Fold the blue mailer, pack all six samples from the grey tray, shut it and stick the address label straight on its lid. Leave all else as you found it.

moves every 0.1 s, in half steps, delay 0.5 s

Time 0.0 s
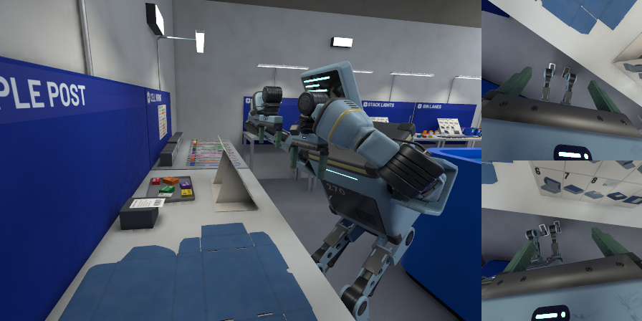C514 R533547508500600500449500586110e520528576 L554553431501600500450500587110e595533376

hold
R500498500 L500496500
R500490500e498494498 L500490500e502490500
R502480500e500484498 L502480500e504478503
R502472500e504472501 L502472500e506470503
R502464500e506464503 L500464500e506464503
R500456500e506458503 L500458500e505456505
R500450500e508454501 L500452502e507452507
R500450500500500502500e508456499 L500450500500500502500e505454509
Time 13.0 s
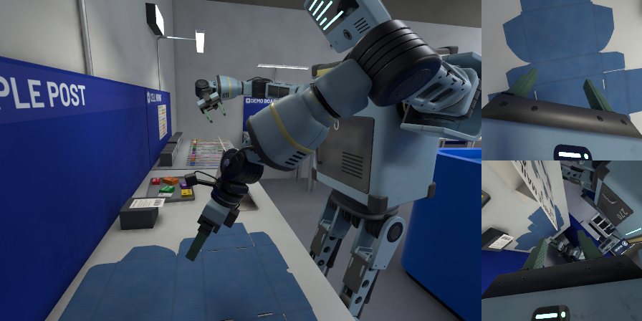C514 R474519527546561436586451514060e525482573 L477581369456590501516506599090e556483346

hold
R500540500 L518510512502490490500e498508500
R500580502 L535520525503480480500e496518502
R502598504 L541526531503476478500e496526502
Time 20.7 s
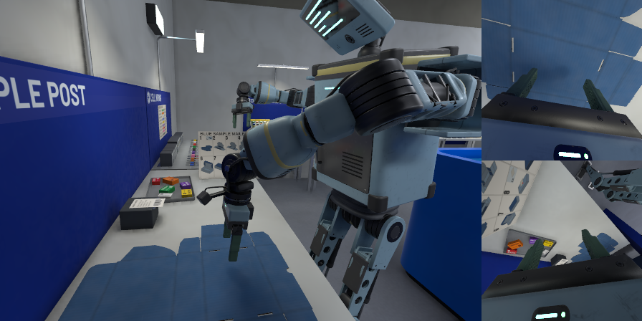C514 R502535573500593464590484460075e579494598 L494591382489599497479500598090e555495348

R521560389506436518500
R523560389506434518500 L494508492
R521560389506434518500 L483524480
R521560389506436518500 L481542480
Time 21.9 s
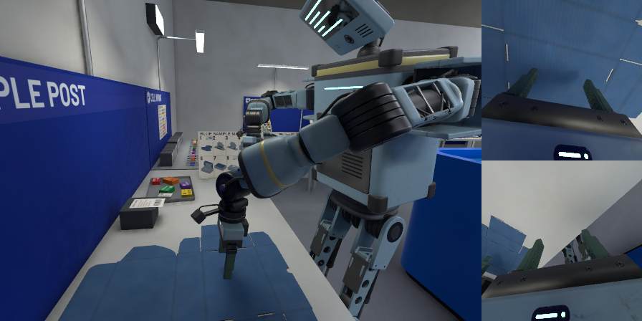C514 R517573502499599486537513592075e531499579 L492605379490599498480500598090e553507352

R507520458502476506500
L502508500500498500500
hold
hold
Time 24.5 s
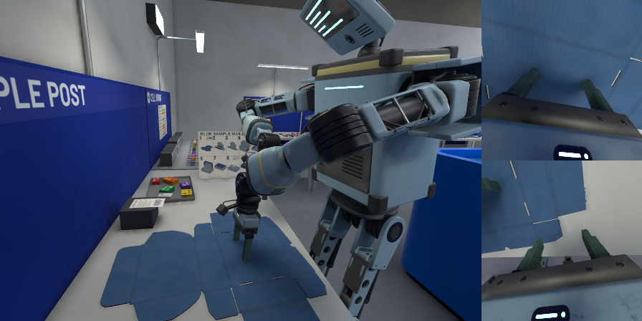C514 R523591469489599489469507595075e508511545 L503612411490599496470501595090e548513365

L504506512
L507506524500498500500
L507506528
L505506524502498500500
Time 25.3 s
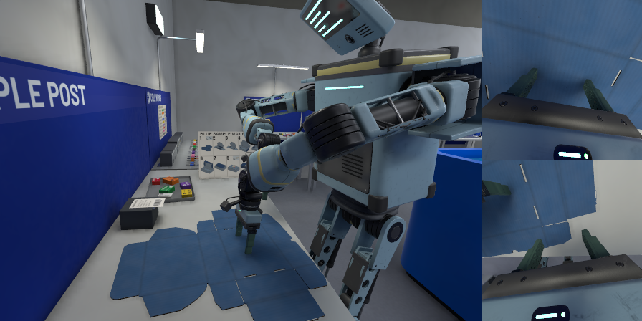C514 R523591469489599489469507595075e508511545 L505612418490599496469501595090e547513369

L520438481
L543416465500500500485e512428438
L566434442500500502500e526434419
L584466428502500504500e543456407
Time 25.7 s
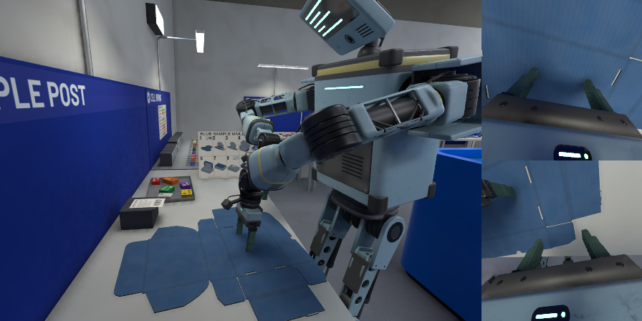C514 R523591469489599489469507595075e508511545 L505612420490599496468500595090e546513371

L594484419504500502500e557472402
L592484417504500502500e569480402
L592488419504502502500e589502398
L594488421504502502500e607520397
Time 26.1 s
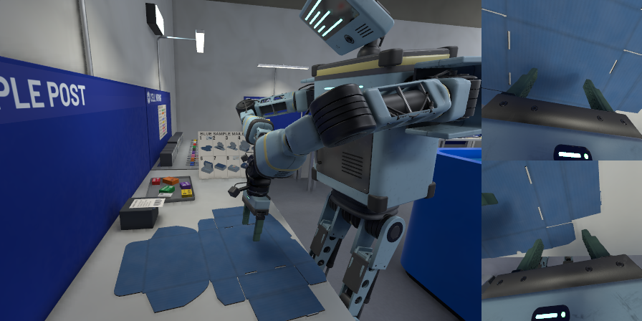C514 R523591469489599489469507595075e508511545 L512598415489599497468500595083e547504363

L592486419504500502500e623516405
L586488426502500502500e630520418
L551490455e587514454
L520500485500500500500
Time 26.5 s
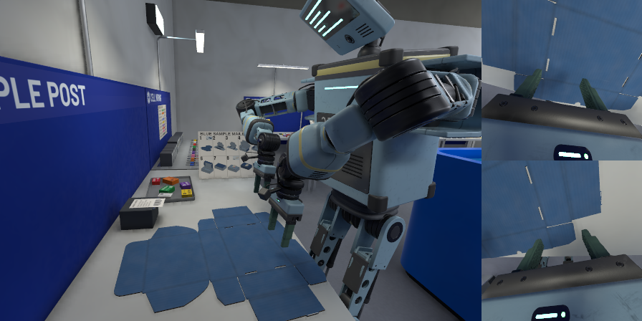C514 R523591469489599489469507595075e508511545 L534594396486599500469496595075e565497336

hold
hold
hold
hold
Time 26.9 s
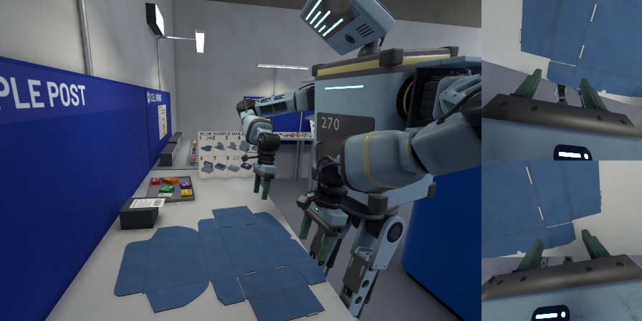C514 R523591469489599489469507595075e508511545 L552591382484599502469493595075e589501319

L500500498
hold
hold
L500502500
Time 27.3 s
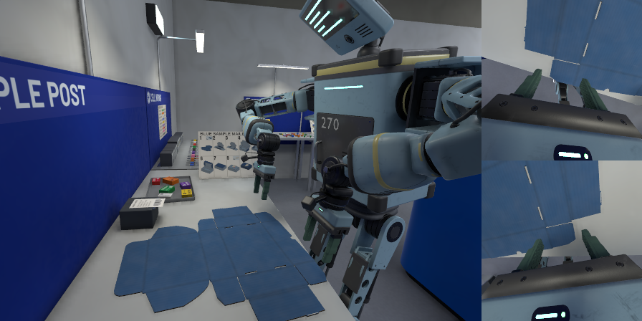C514 R523591469489599489469507595075e508511545 L551591382484599502469493595075e590501319

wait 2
R506532502502500494500 L502532504502500492500
R514564506504498486500 L504564510504502486500
R516576506506498482500 L506576512506502482500
R512570504506498484500e502528482 L504570512506502484500e469530523
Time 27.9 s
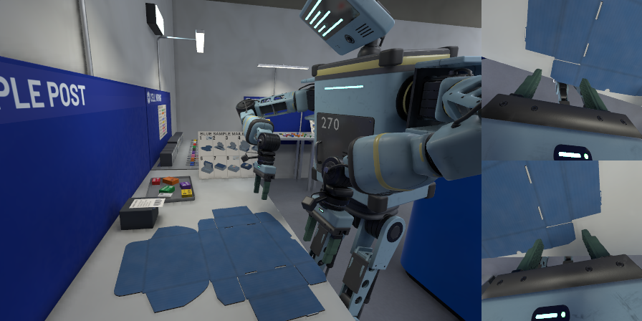C514 R523591469489599489469507595075e508511545 L551591381484599502469493595075e590501319

R508558504e502524484 L502558506504500490500e476524519
R504544502e504520490 L502542502
R502530500500500500500 L500530500
R500520500 L500522500
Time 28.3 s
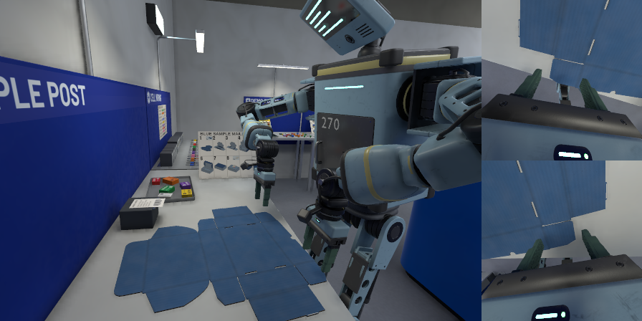C514 R525602470498600492469507595075e509516544 L552602383493600505469493595075e585507322

R500512500
hold
hold
R502504490 L498506510
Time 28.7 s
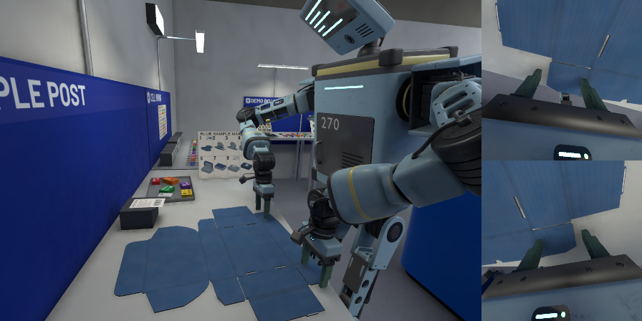C514 R526612470502600493469507595075e509521541 L553612384498600506469493595075e582512325

R505502478 L495502520
R505500474 L493502524506502502500
R503500480 L493502520
R502498488 L494498514
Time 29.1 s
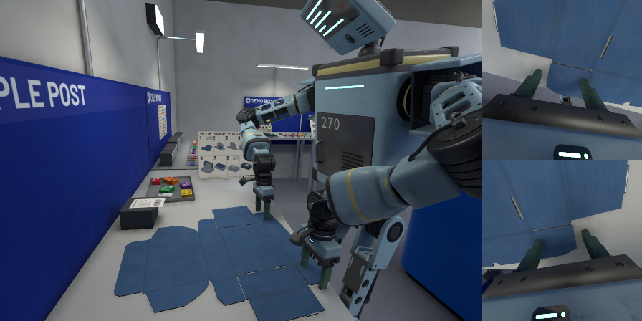C514 R526612470501600494469506595075e509521540 L552613384498600505469495595075e581512326

R502494492 L496494508
R502486492 L496488508
R502480492 L496482508
R502476490 L498476510
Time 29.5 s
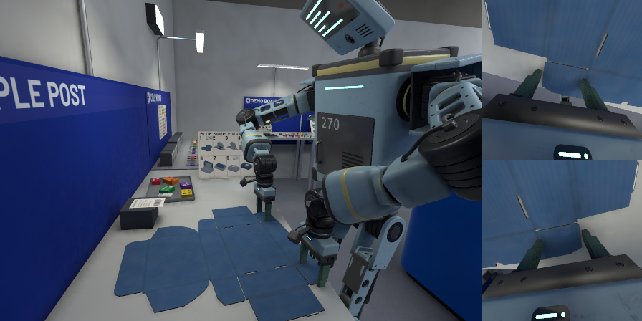C514 R527612467501600495469505595076e509522537 L552613386499600504470495595076e579513328

R504474488 L498474512
R506470486 L496472514
R506472488 L496472512e494482498
R500484502 L500484498
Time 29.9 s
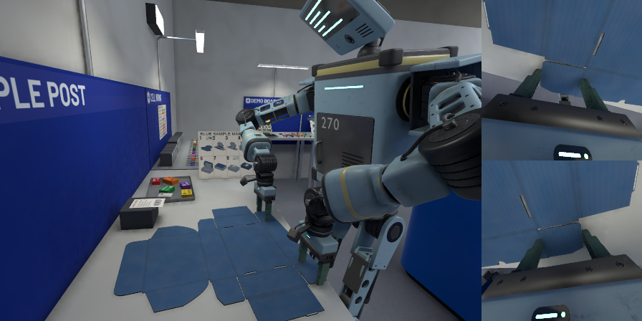C514 R527610467501600495469505595076e508521537 L551611387498600505470494595076e579512327

R494502516e503490520 L506502484
R492532518 L506532482
R496554512 L504554490
R500544506 L502542496
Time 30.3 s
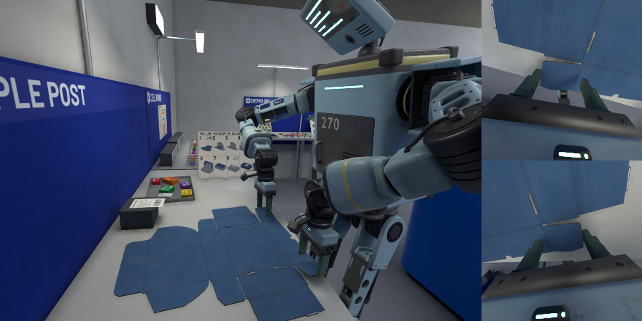C514 R528605466501600495469506595076e508519537 L551605388498600505470494595076e579509326

L498514498
L498504500
hold
R500502498
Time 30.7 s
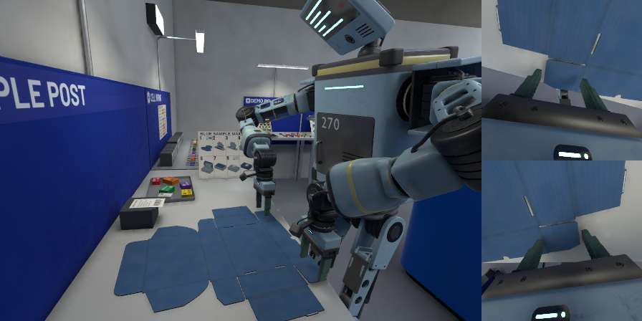C514 R527609468502600494469507595075e508519540 L552609385498600507470493595075e581509325

R502502492 L496504508
R504500484 L494502516
R504500484 L494502518
R502498490 L494500514
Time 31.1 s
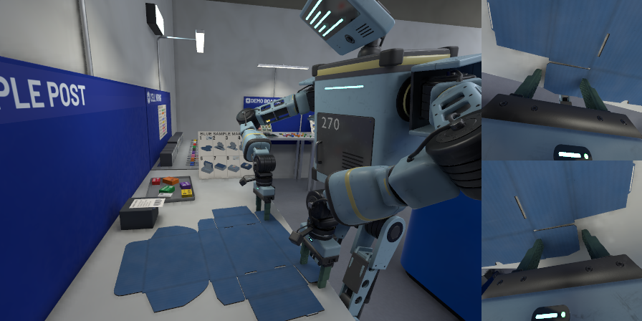C514 R527612469502600493469507595075e509522539 L552612385498600506470494595075e581512326

R502494494 L496496510
R502490494 L496490510
R502482492496498498500 L496482510
R504476488494498498500 L496476512506500502500
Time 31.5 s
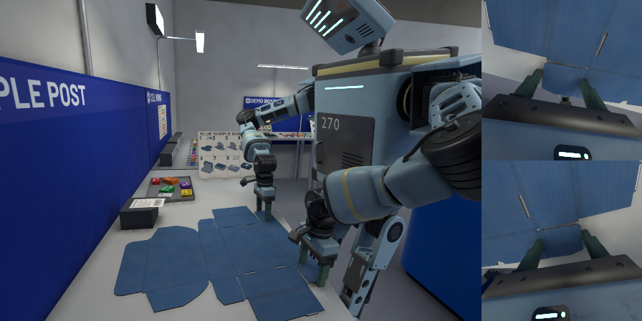C514 R527612467502600494469506595075e509522538 L552613386498600505470495595076e580513327

R506468484492500498500 L494468516508500504500
R507464480492500496489e492482500 L495462520508500504489e500478494
R509462476492500496500 L493460526508500502500
R513464468490498496477 L491464534510502502474
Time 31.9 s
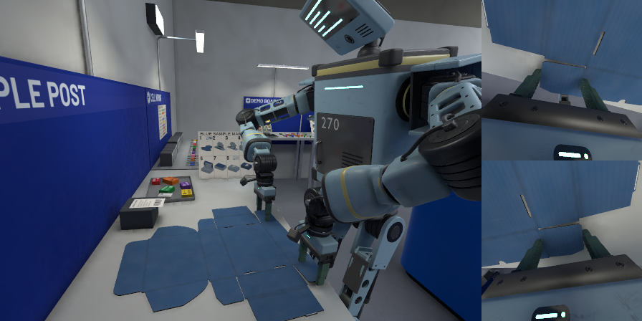C514 R527610467502600494469506595076e509522538 L551611387498600505470494595076e579513327

R515470460490498496500 L487470542512502504500
R513474460490500498478 L487472540510500504478
R513478458486500496500 L487478540514500506500
R513488458484500496500 L487488542516500506500
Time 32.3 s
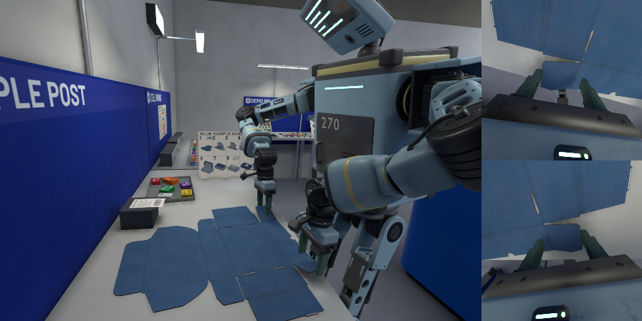C514 R528603464503600491469509595067e507518538 L551603389497600508469492595067e580508326

R513502450482502500500 L481500549514498512500
R512514444480502507500e505528476 L476512557512496518500e486532518
R511526446478504509500e509536478 L477526553513496520500e492542518
R507536454480504511500 L479536543513496520500e502550516
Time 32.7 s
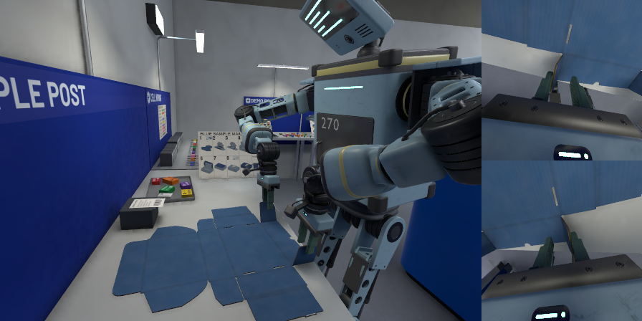C514 R531597456505598483469518593030e506518535 L548598398494598517470482594030e578508327

R505542468486504512500 L485540530506494518500
R501540480492504512500 L489538520500494516500
R500532490496504508500 L492532510498496510500
R500522496498502504500 L496520502498498504500
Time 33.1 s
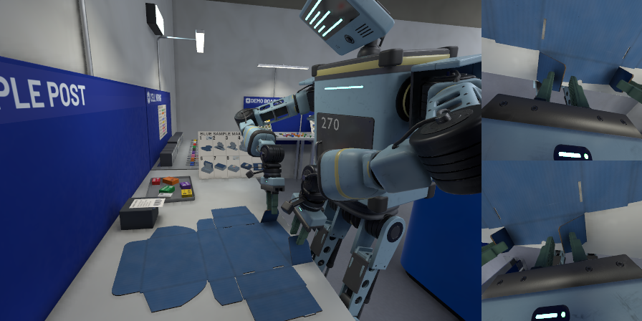C514 R533599446502596471470528591030e507522532 L544599408485596525471472591030e576512329

R500498500498502506500 L500498498498498506500
R498480506496504512505 L502480494496496512505
R496460516497508522500 L506460484490492518500e518498486
R495448530499510528500e500494516 L511448472485490524500e522494483
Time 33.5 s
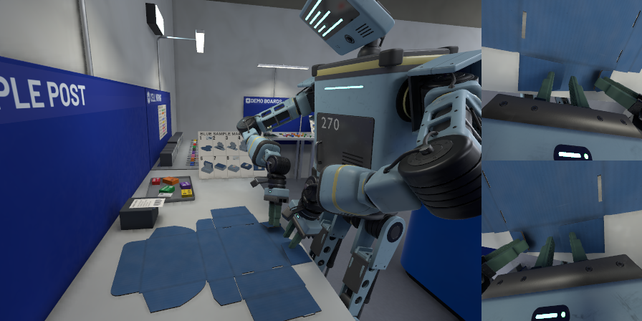C514 R534607439494593463470534589030e510531529 L541608413473592527472466589030e577523333

R493454544503510532500e500494516 L519454459479490527500
R489470552507508534500 L523470449475490523500
R489500548515506532500 L517500454470492517500
R485526540523504527500 L511526462466496511500
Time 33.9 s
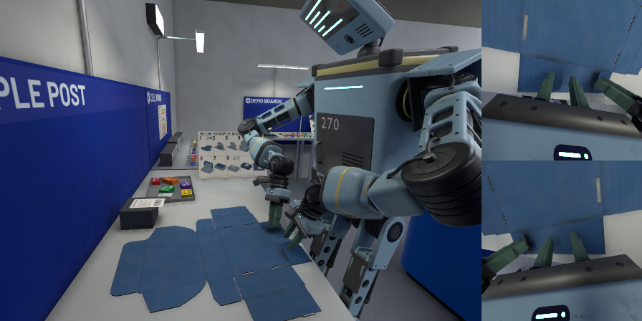C514 R533604440483590461470533590035e512533530 L541604412464591522472467590035e580525332

R485538534527502525500 L507538464464498505500
R485536530525502523500e505520464 L505534466466498505500e481526529
R492520518516502516500 L503520480478498503500e485514520
R498506506 L502508494e494506508
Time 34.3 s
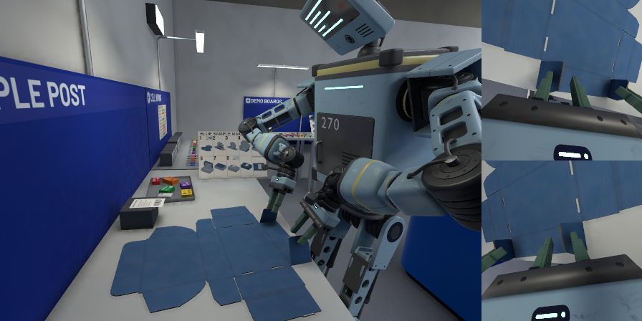C514 R531597451459585467469521593035e513534533 L545598402448585503470479593035e585526329

Le498500502
L502502502500500500500
hold
hold
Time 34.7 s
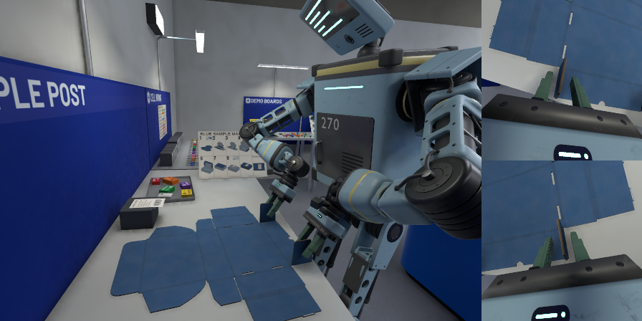C514 R529604457445582482469501595035e514538527 L547604396445582483470500595035e581532334

hold
hold
hold
R502502500
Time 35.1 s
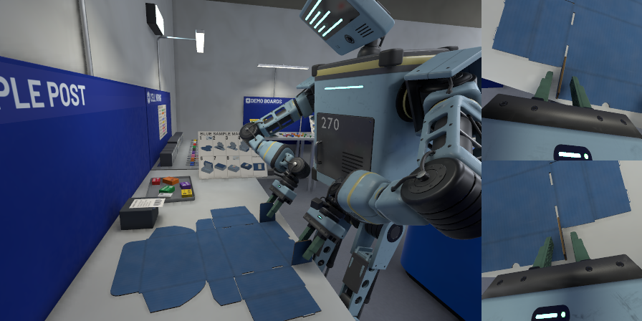C514 R529604457445582482469500595035e514538527 L547604396445582482469500595035e581532334

L500500502
hold
L500500500
hold
R496500500500500500493 L496500498500500500493
R490500498 L488500496
R488498496500500500473 L486500496500502500469
hold
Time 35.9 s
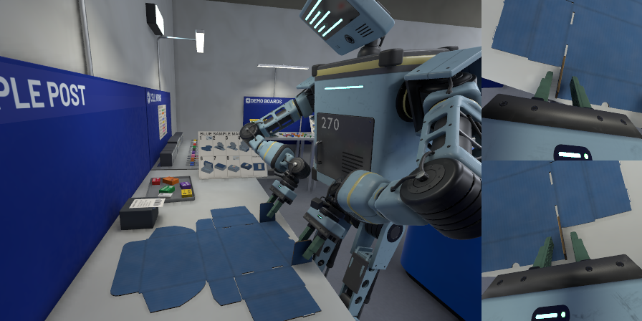C514 R529604457445582482469500595035e514538527 L547604396445582482469500595035e581532335

R498500500 L498500500500500500500
hold
hold
hold
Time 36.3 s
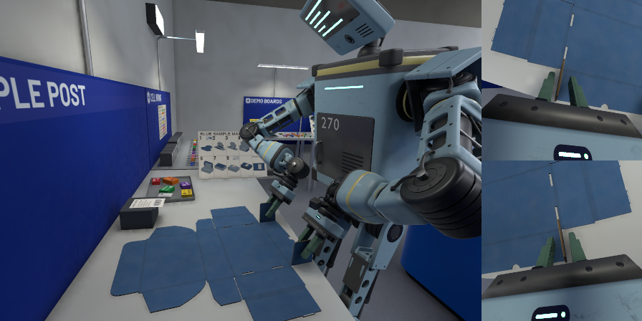C514 R528604456445582482469500595021e514538527 L545604396445582482470500595021e581531334

R498500500502500492500 L498498500502500492500
R496496498507500478500 L496496498507500478500
R492496498513500462500 L492496496511500462500
R490494496517500448500e476454509 L490496496515500448500e504476484
R488496496518500439500e482464508 L490498494518500439500e512498490
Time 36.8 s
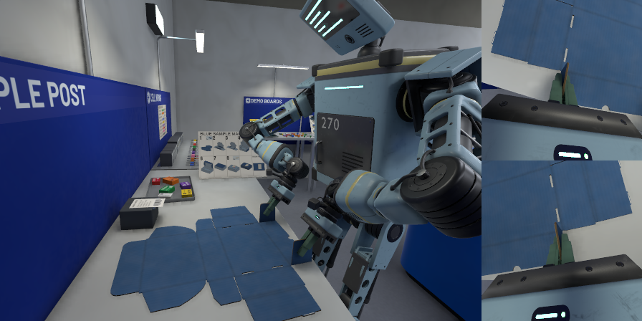C514 R527604456445582482469500595002e514537527 L545605396445582482470500595002e581531334

R488498496520502437500e498494506 L490500494518500437500e506512502
R486500496520502435500e506514496 L488502494518500435500e488518516
R482504496520502435500e501512476 L486506494518500435500e471514529
R480506495518500441500 L484506494518500441500
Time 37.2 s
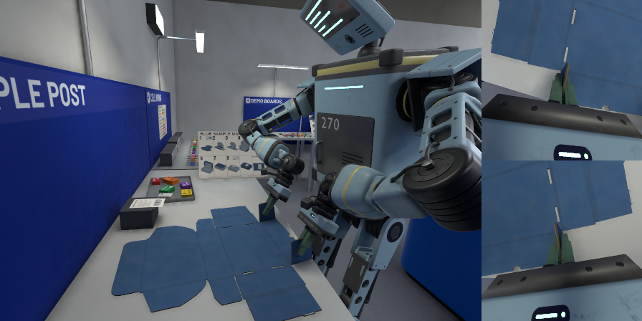C514 R526603456459590487469500595002e512533529 L544604395459590486470501595002e579526333

R484506494515500454500 L486508494515500454500
R490504496511500470533 L490506496509502468533
R496502498506500486500 L496504498504502484500
hold
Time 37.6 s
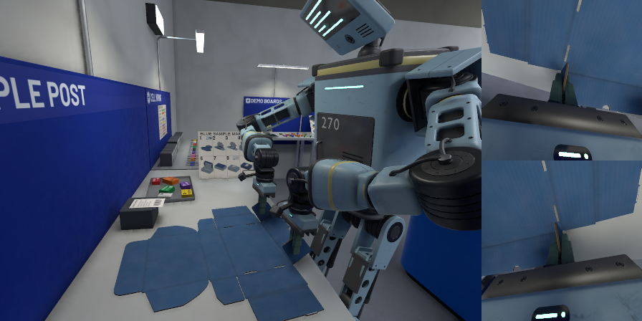C514 R523602455503600501469500595002e510530529 L541603394504600501470500595002e580527333

hold
hold
R500502500
R488484498 L490484494
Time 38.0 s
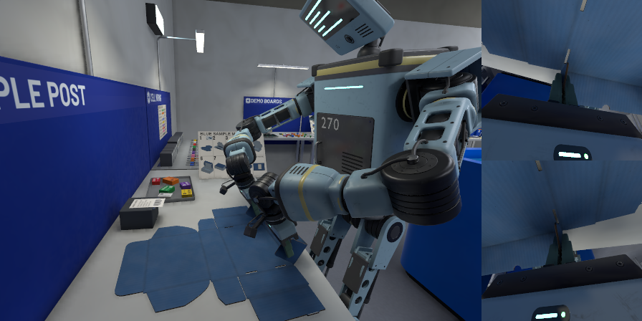C514 R520603454539591512469500595010e510532521 L537603393539591512470500595009e572529340

R460442493 L462442483
R424422490496502506540 L431424464498498508540
R388458493487502524500 L404460441497498528500e490460488
R364502500481502539500 L390504423495498542500e502476486
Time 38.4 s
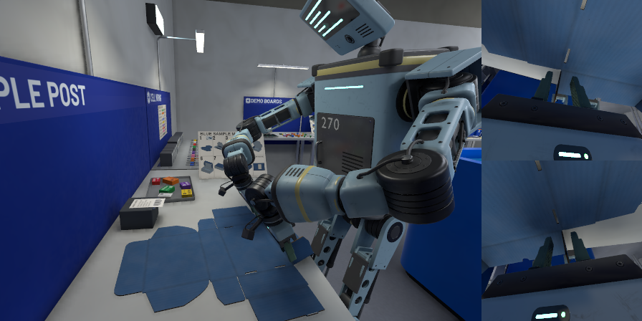C514 R520603454540591513469500595035e510532520 L537604393540591512470500595035e572529341

R356520504479502545500 L384520415493498548500e504490488
R366536504481500541500 L392536423493498544500
R394566505487500530500e506516494 L416566440495500532500
R430580502490500518500e510526482 L445580461497500520500
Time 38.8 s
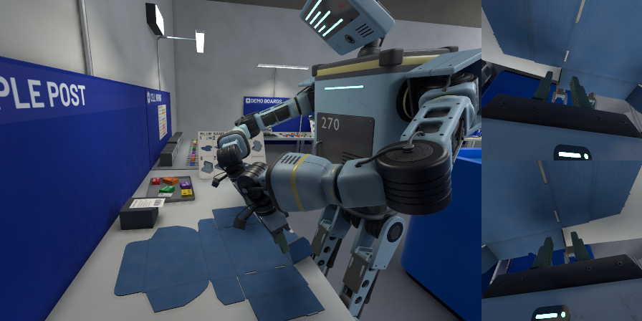C514 R511593453538592512469501595042e507526520 L529593389538592512470500595037e569524340

R468566501496500510500 L474568483
R492544500 L494546496498500504500
R500530500 L500530500
R502522500 L502522502
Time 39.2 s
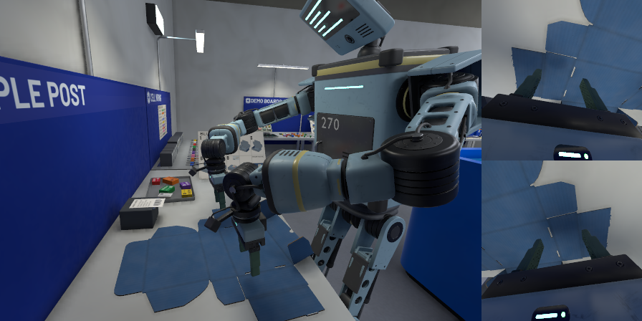C514 R479599453508600496469506595075e507525522 L503599371504600508469494595075e569523340

hold
R500504500 L500506500
hold
hold
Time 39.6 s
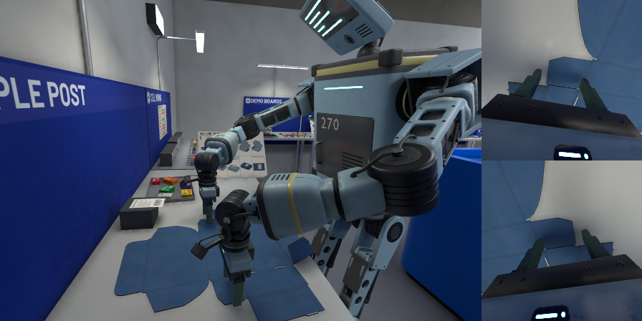C514 R472610453502600494469507595075e508528519 L498610367498600507470493595075e568528343

R500506500
R500508500
hold
hold
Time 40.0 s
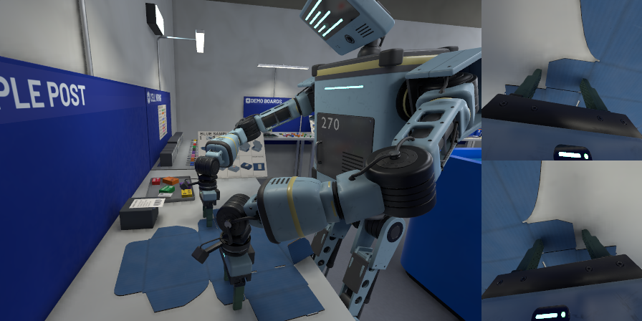C514 R473613453502600494469507595075e509530518 L498613367498600506470494595075e568529345

R504504488 L496504510
R505502478 L494502518
R507500474 L493502522
R505500480 L492500518
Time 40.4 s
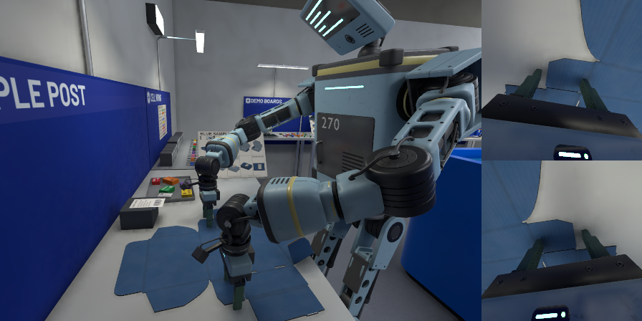C514 R473613453502600494469506595075e509530518 L498613367498600506470494595075e567529345

R502498490 L494498512
R502494492 L496494510
R502486492496498500500 L496488510
R502480490 L498482510
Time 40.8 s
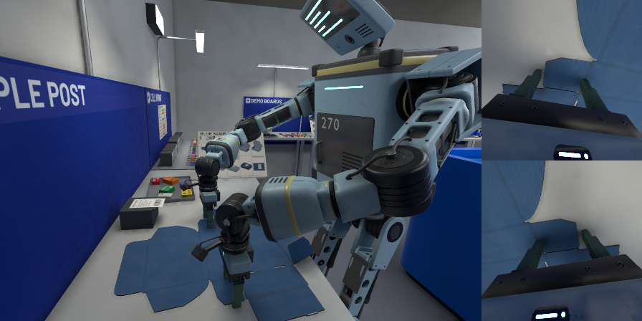C514 R474613450502600495469505595075e509530516 L498613369499600505470495595076e566529346

R504476490 L498478512
R504474488 L498474512
R504472486 L496472514
R506474486 L496474514
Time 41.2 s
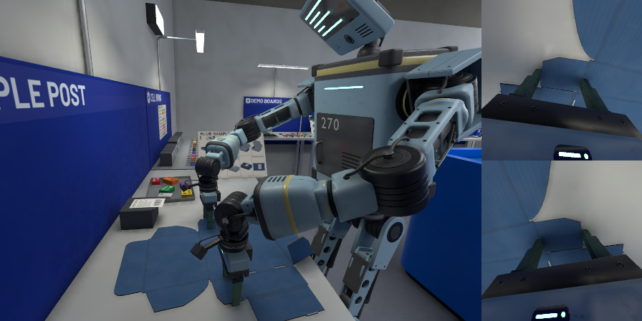C514 R474612450502600495469505595076e508530516 L497612369499600505470495595076e566529346

R500484500 L500486500
R494502516 L506504484
R493534520e504508506 L507534480e506508498
R496556512 L504554490
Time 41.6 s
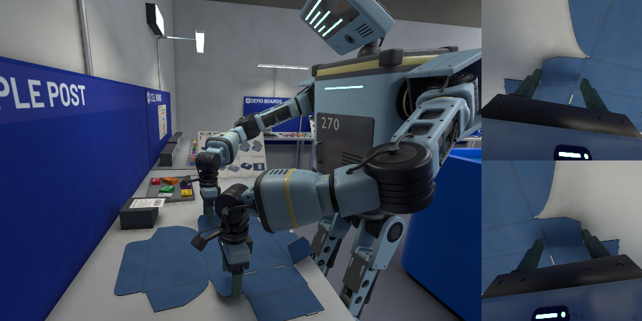C514 R474607449501600495469506595076e508528517 L497606370498600505470495595076e566526344

R500542504 L500542498
R498514502 L500516498
L500502498500500502500
hold
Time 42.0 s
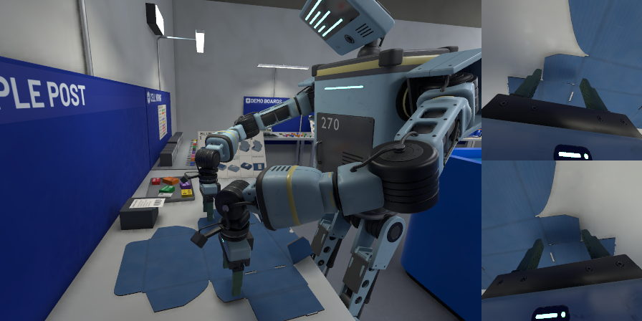C514 R473606450501600494468507595075e507527519 L498606369498600506470494595075e567526343

hold
R504502492 L498502508
R506502484 L496502516
R506500484 L494500516
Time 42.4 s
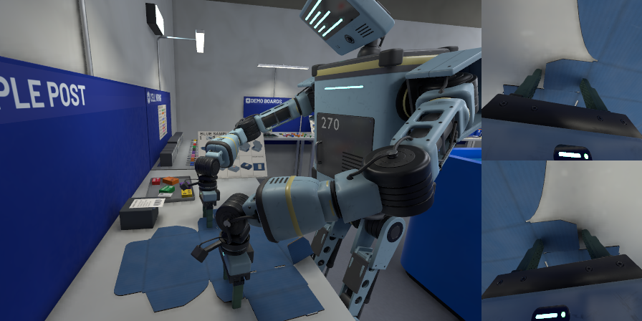C514 R473613451502600493468507595075e509530517 L498612368498600506470493595075e567529345

R504498490 L496500510
R502494492 L496494508
R502490492 L496490510
R504482490496500498500 L496482510504500502500
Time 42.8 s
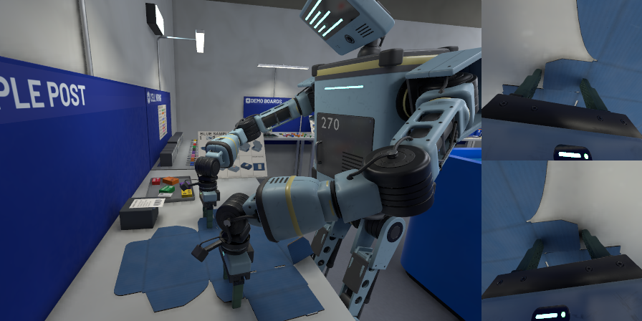C514 R473613450502600494468507595076e509530517 L498612368498600506470494595076e567529345

R504476488494500498500 L496476512506500502500
R506468484492500498500 L494468518508500502500
R507464478492500498489 L495464522508500502489
R509464474 L493462526506502504500
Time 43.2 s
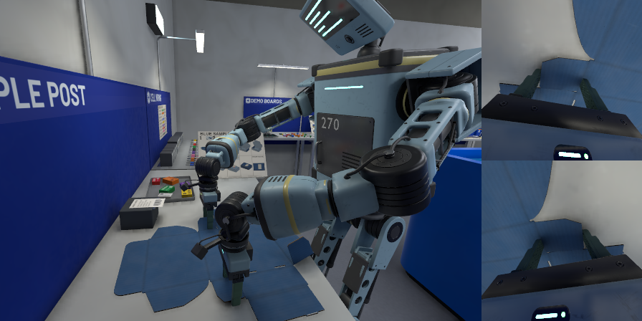C514 R474612449502600494469506595076e509530516 L497612369498600505470494595076e566529346

R513466468492498496475 L489466534508502504479
R515472460490498494500 L487472540510502502500
R513474458488500496478 L487474544512500504478
R511476458486500496500 L487476542514500506500
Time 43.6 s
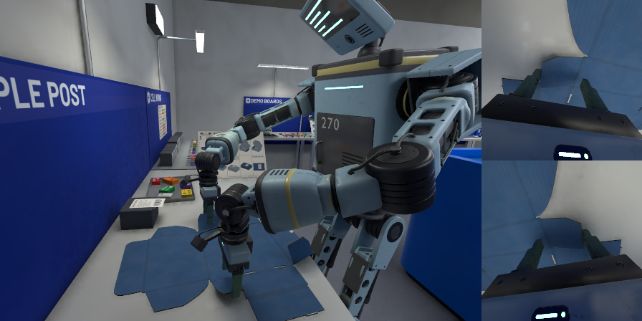C514 R474605448502600492469508595072e508527518 L497605371498600508469492595069e567526343

R515486458486500494500e500498488 L487486542516500504500e494498506
R519502449484498492500 L485502550516500502500
R518514443484498492500 L484514556518502502500
R519528449486498490500 L485528554518502502500
